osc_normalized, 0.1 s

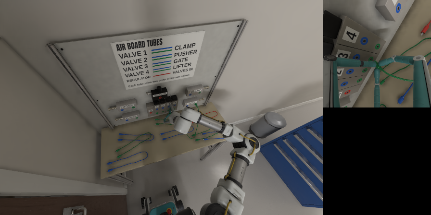R 689 -227 110, 74 -4 -67, -67 3 -74, 9, tips 0 -9 167, 10 5 167, -11 6 167. Base. Head -16 53. Camera 221 -29 862, 57 -17 -80, -28 -96 0

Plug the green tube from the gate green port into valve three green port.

[0.014, 0.000, -0.002, 0.000, 0.000, 0.000, 1.00, 0.000, 0.000, 0.000, 0.000, 0.000, 0.000, 0.000, 0.000, 0.000, 0.000, 0.000, 0.000, 0.000, 0.000]
